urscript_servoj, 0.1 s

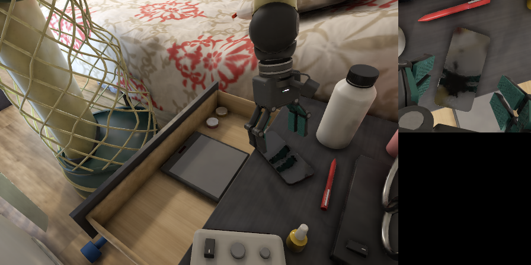R joints 99 4 -36 103 118 -19 -50, 572 -625 171, 7 -31 -95, -97 -23 1, 96. Torso joints 706. Camera 349 -961 562, 9 71 -70, 98 -19 -6
servoj([1.7351, 0.0718, -0.6253, 1.8015, 2.0592, -0.3393, -0.8755])
rq_move(37)
set_torso([0.706])

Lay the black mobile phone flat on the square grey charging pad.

servoj([1.6971, 0.1117, -0.6161, 1.7339, 2.0366, -0.3278, -0.8622])
